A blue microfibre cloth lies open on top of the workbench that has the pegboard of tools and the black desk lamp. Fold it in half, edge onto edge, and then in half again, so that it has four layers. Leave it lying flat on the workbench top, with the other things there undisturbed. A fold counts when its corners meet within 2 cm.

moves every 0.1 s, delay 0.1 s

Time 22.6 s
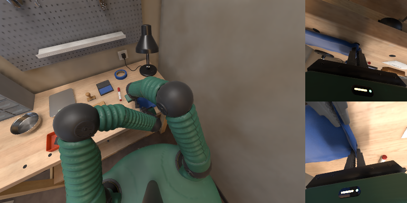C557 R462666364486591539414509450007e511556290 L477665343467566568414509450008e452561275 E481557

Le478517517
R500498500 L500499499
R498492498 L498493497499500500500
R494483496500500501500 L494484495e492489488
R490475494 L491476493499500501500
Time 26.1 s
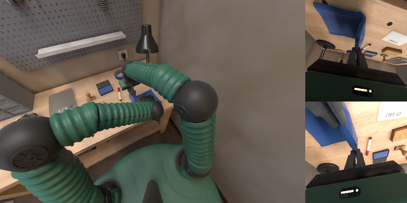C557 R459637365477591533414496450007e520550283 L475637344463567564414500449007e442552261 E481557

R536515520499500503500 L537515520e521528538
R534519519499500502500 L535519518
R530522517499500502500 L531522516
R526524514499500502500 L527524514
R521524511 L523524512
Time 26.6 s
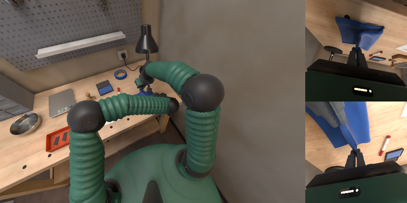C557 R476648375472591531414491450007e526551289 L492647354462567563414499449007e452567280 E481557

R517523509500500501500 L518523509
R512521506 L513520506
R508517504 L509517503e507516510
R504512502 L505512501
R501507500 L503507500
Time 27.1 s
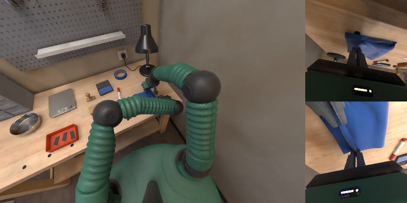C557 R484659379471591530414490450007e529555297 L500659358462567564414499449007e460577288 E481557

R500503499501500500503 L502502500501501499503
R500500499501500499519 L502499499501501498519
R501498500 L502498499
R502497501501500498505 L501497500501500498507
R505497505502500497500 L505497503502500496500
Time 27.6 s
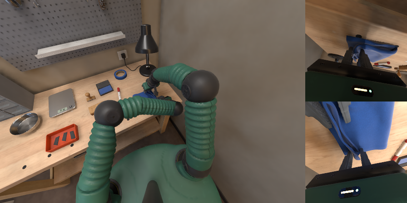C557 R484661380472591531414491450029e529556298 L501660359464567565413501450030e461579289 E481557

R509497511502500496500 L510497506504500493497
R513497516502500496497 L515497508506500490500
R516497520502500496500 L518497509506500489500
R515500518502500497500 L516500508505500491500
R510505512502500498500 L511504506504500494500
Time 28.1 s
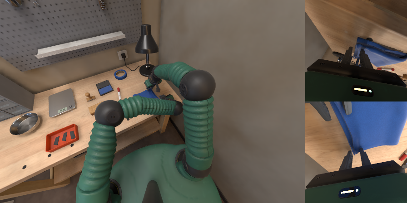C557 R491660387478592534414498449026e528557300 L508659363473566570415518450027e461579289 E481557

R505508506 L506507503
R501507503 L503508500501501499505
R500504501501501500505 L501506499
L499503499500500499497
L499503499
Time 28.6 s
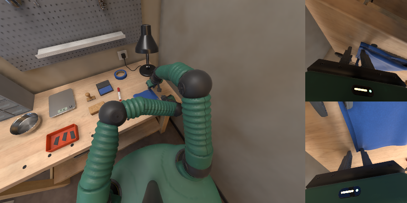C557 R493664391479591535414500450031e528560304 L510662365475564572416522451032e463582290 E481557

R499500500500500500497
hold
hold
hold
R499496500 L500499499
R499492500 L500495499
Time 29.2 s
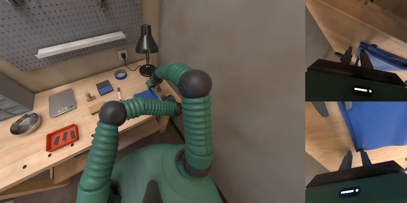C557 R493664391479591535414500450028e528560304 L510662365475564572416523451028e463582291 E481557

R500484499 L500487498e495496499
R501477498500500499506 L499478497499500500506
R502470495 L497471492500500500500
R503467491500500500513 L495466486500500500512
R506466486 L492465478500500500500
